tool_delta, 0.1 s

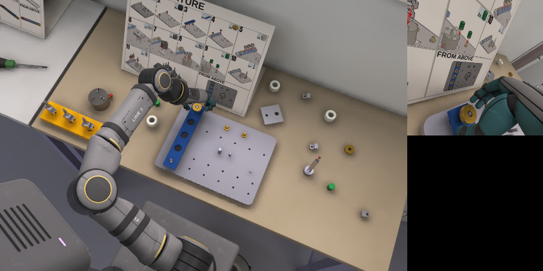R -11 1061 519, -1 100 0, 99 1 11, 41, tips 13 12 104, 18 66 106, 3 66 105. Base. Camera 1126, 1 93 38, 100 -1 0

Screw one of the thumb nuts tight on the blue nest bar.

R500500500500500439501t500500500i500500500m500500500 B500500500
